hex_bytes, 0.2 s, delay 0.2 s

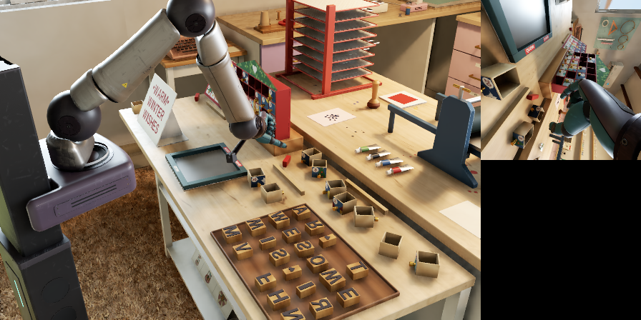R 89 665 1314, 72 59 35, -42 -2 91, 38, tips 15 11 124, 15 83 125, 6 44 74, -10 40 66, -21 39 60. Base. Camera 788, -1 49 87, 100 3 0

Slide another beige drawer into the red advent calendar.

8008008008008008009AA8008008008008008008008008008008008008008008007AE6C1805
